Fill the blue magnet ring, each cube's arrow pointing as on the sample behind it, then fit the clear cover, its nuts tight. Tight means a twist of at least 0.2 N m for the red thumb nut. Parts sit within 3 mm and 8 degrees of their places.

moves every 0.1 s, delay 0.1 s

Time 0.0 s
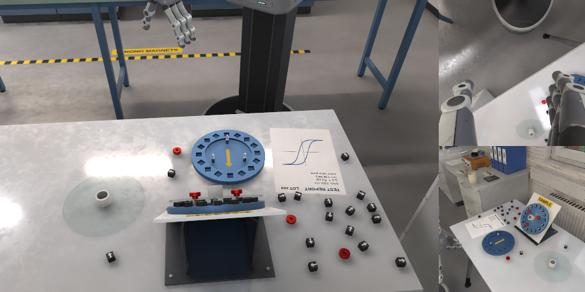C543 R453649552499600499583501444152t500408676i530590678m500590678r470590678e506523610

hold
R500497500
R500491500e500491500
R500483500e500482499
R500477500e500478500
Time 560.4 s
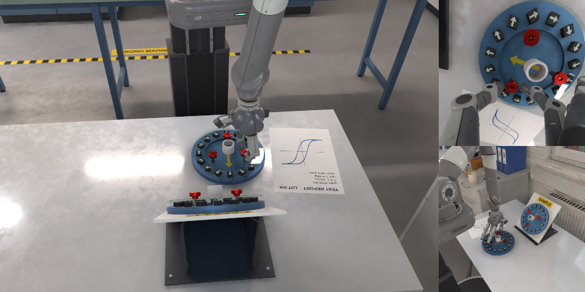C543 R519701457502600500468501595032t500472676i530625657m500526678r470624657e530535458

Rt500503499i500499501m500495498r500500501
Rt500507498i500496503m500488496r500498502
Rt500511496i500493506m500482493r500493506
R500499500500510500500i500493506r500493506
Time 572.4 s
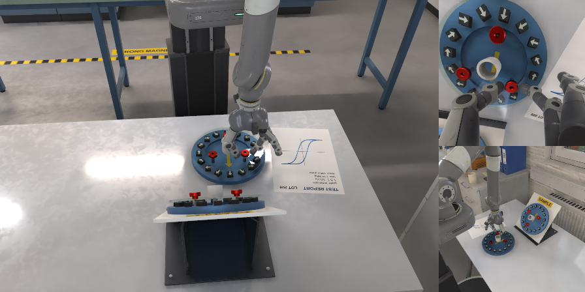C543 R519702458499600498596501527030t500472676i530603673m500525678r470603673e520535453

R499500500500482500500i500514490r500514489
R500500500500466500500t500499500i500509493r500512491
R500500501500460500500i500504496
R500500501500459500500e507500503
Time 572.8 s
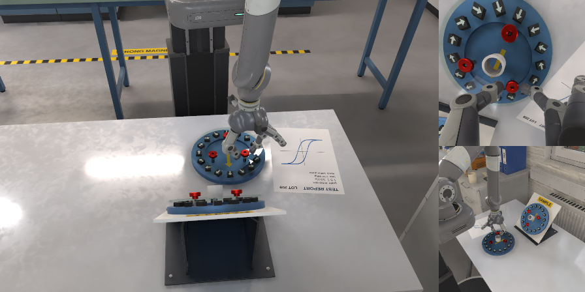C543 R518702458500600498585501552032t500471676i530623659m500527678r470621660e521535454

R500500500500458500500i500502498e507500503
R501500499500458500500i500505496e509500505
R501500500500459500500i500505496e511500505
R500500500500459500500r500500499e511501505
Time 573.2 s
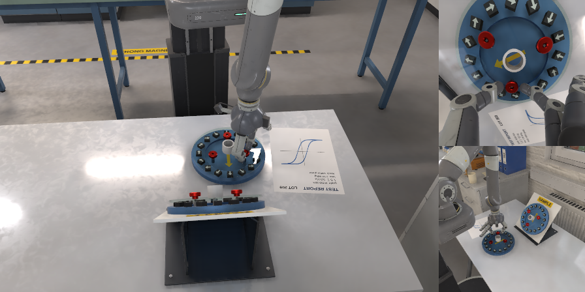C543 R518702458501600499536501593033t500471676i530621660m500527678r470624657e524535455

R499500500500459500500e512501506
R499500500499462500500r500501499e512501506
R500499501499477500500r500505496e508500504
R500500500500493500500r500505496e503500502
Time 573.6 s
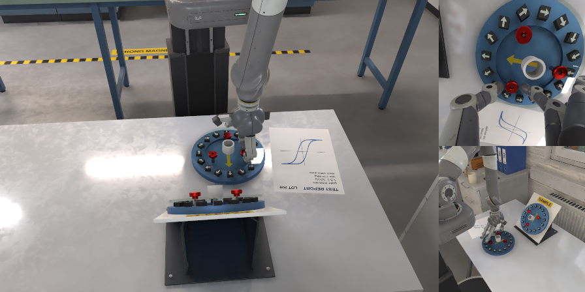C543 R518702457502600499475501597033t500471676i530624658m500527678r470621661e529536458

Rr500503497e501500501
hold
Rt500504500m500497500
Rm500496500
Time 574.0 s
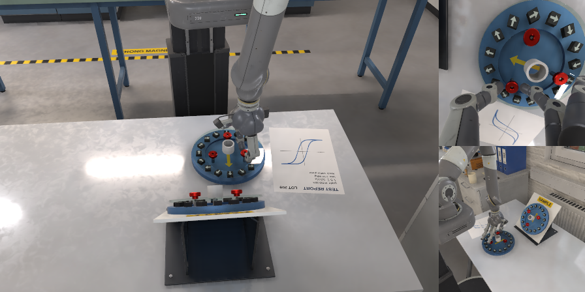C543 R519702457502600500469501595033t500471676i530623658m500527678r470623658e530536458

Rt500504500m500496500
Rt500504500m500496500
Rt500506498i500500499m500491497r500502498
Rt500514495i500497503m500479492r500498501
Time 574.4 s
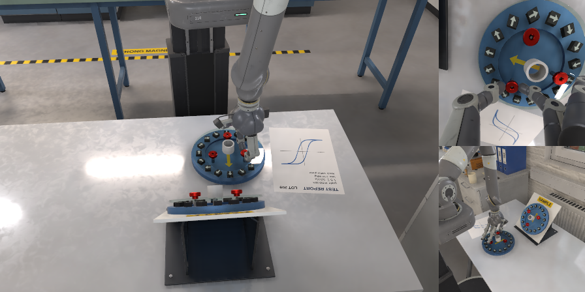C543 R519702457502600500469501595025t500475676i530623658m500523678r470622659e530536458

R500500500500503500500t500520492i500493506m500469486r500494505
R500499500500518500500t500519493i500492506m500472488r500493506
R500499500500534500500i500491507r500494505
R500499500500541500500t500517494i500493505m500475490r500495503
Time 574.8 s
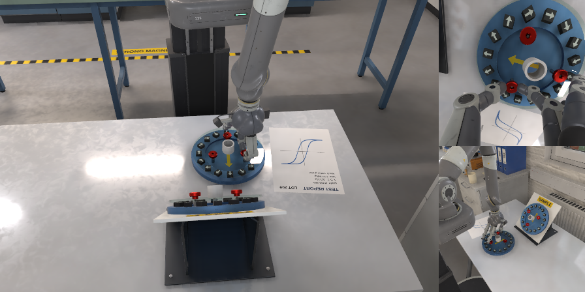C543 R518702457502600499480501598020t500477675i530617664m500520677r470615666e529536458

R500498501500542500500t500515494i500493505m500477490r500495503
R500499501500541500500t500514495i500496503m500478491
R500499500500541500500t500514495i500496502m500479492r500502499
R500499500500541500500t500513495i500499500m500480492
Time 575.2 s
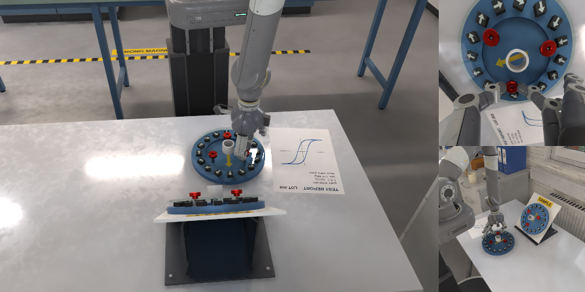C543 R518702458501600498543501590020t500477675i530609670m500520677r470604673e525535456

R500499500500542500500m500481493
R500499500500542500500t500512496m500482493
R500499500500538500500r500501499e487499494
R500499500500523500500m500483493e490499496
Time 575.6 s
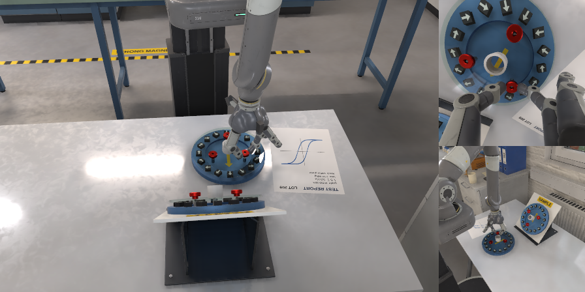C543 R518702458500600498589501546020t500477675i530602674m500520677r470607671e521535454

Rt500512496m500483494e496499499
Rt500511496
hold
Rt500508497i500505497m500488496r500503498
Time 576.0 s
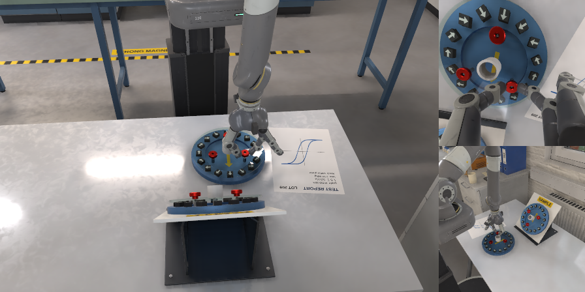C543 R519702458499600498596501527021t500477675i530602674m500521677r470603673e519535453

R500499500500500500500t500503499i500502499m500496499r500502499
Rt500499500i500501500m500501500r500501500
Rt500498500m500502500
Rt500497500m500503500
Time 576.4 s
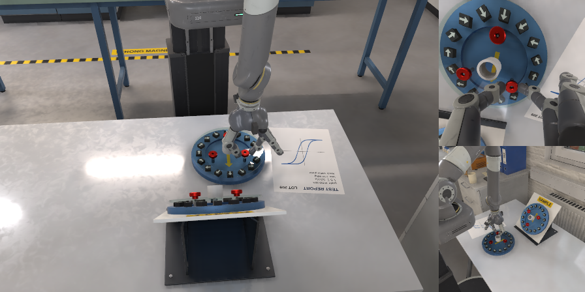C543 R519701458499600498596501527024t500475676i530603674m500522678r470603673e519535453

Rt500497500i500499501m500503500r500499500
Rt500497500i500503498m500503500r500503498
Ri500510493r500511493
Ri500513491m500502500r500516489
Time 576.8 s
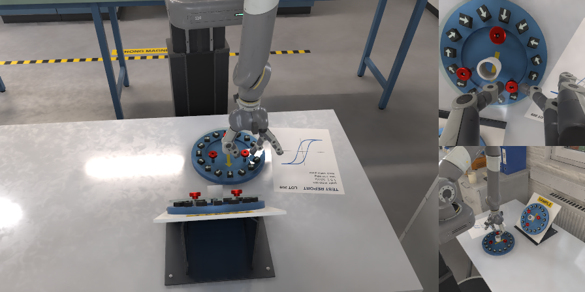C543 R519701458499600498596501527030t500472676i530602674m500525678r470604672e519535453

Rt500499500i500513491
R500500500500497500500i500516488r500511491
R500500500500482500500r500509493
R499500500500466500500i500507494
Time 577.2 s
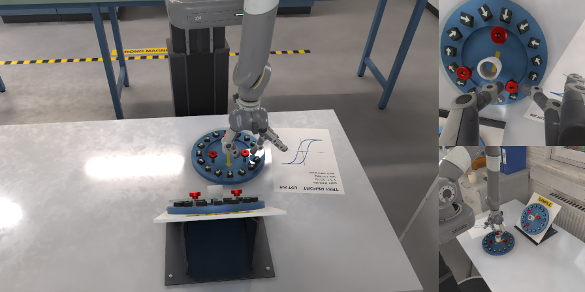C543 R519701458499600498595501532032t500471676i530616665m500527678r470619662e519535453

R499500500500460500500i500505495
R500499500500459500500i500504496r500502498
R500500500500458500500
R500500500500458500500i500503498
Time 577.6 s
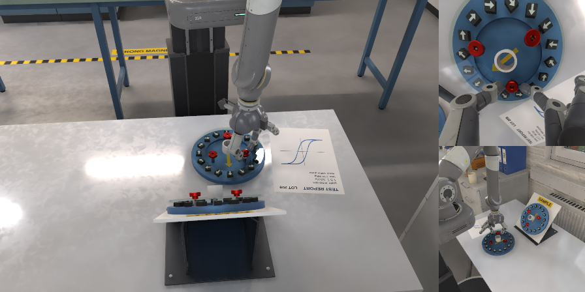C543 R518701458501600498558501581033t500471676i530623658m500527678r470624657e522535455

R500500500500459500500
R500500500500459500500
R500500500500459500500
R500500500500462500500
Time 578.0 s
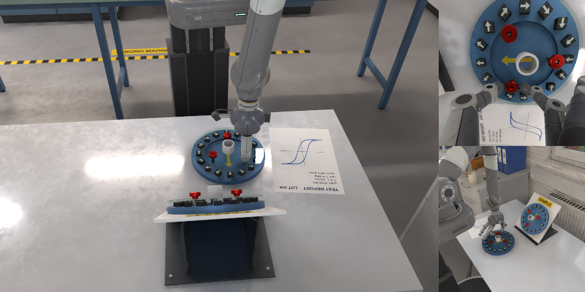C543 R518701457502600499497501600033t500471676i530625657m500527678r470624657e526535457

R500500500500477500500
R500500500499493500500
hold
hold
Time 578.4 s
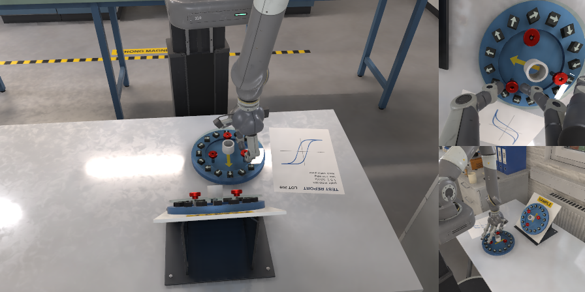C543 R519701457502600499468501595033t500471676i530625657m500527678r470624657e530536458

Rt500504500m500496500
Rt500505500m500495500
hold
Rt500501500m500499500
